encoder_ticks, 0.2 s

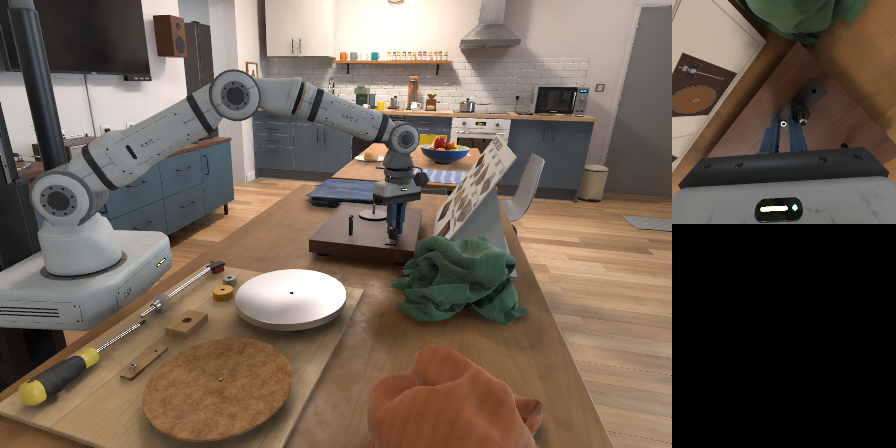R joints -13 55 55 0 70 69, 753 158 62, 0 0 -100, -83 -56 0, 12. Torso joints 405. Base. Camera 649 -790 401, -4 94 -33, 100 5 2
1902,2672,2671,2048,2847,2828,12,405,0,0,2048

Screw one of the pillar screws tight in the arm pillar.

1902,2674,2669,2048,2848,2829,7,405,0,0,2048
